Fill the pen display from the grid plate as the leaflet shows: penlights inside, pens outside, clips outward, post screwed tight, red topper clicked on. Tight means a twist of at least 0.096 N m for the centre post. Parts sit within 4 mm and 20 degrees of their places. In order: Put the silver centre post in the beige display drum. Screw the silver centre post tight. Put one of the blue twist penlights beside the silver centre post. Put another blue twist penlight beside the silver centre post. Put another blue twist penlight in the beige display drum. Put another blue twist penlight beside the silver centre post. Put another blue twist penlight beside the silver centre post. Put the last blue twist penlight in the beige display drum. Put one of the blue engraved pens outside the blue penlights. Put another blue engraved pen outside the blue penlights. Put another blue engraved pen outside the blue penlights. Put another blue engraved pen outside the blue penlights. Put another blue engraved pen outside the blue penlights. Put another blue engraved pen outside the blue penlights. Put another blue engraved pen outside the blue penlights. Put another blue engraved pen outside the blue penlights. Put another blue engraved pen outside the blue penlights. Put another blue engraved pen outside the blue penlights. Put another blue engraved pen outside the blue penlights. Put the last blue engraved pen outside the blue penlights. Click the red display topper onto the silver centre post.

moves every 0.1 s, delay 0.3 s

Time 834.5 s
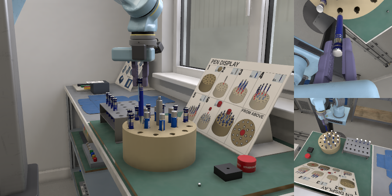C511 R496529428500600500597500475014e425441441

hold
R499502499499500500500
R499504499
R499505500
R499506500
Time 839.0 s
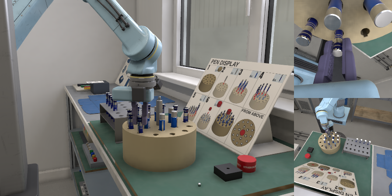C511 R496554428500600500597500475014e437451450

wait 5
R500500500500500500514
R500500500500500500509
hold
hold
hold
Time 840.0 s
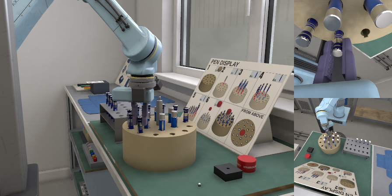C511 R496554428500600500597500475017e437451450

R501500500
R502499500
hold
hold
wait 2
R500492500
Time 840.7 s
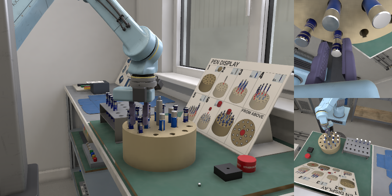C511 R496554428500600500597500475023e437451450

R500484501
R497475506500495500500
R495472513500489500500
R491480522500482500500
R489492530500475500500
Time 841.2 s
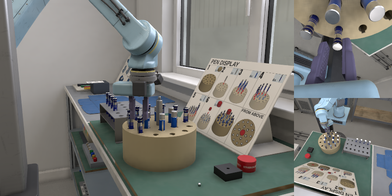C511 R496549429500600500597500476023e435449449

R488499533500472500500
R488499533500472500500
R488498533500473500500
R488498534500472500500
R487499533500472500500
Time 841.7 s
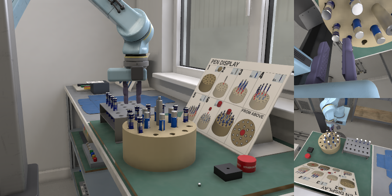C511 R491542443500600500598500518023e425443446

R487499533500472501500
R487499534500472501500
R487499533500472500500
R487499533500472500500
R487499533501472500500
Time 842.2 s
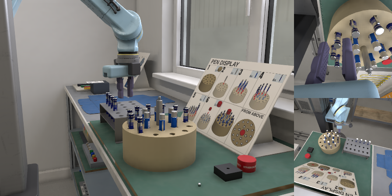C511 R485541459500600500579500561023e421442446

R488499533501473500500
R488499533500473500500
R488499533500472500500
R487499533500472500500
R488499532500472500500
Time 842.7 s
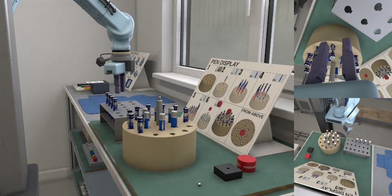C511 R477541479500600500533500595023e419442447

R488500533500473500500
R489508531501475500500
R490517525501479500500
R495520515500487500500
R498518506500494500500
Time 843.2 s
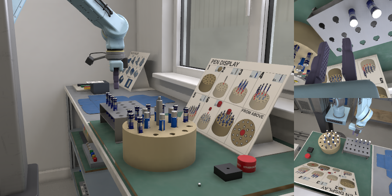C511 R471541498500600500480500598023e419445452

R500510501
hold
hold
hold
R499502500
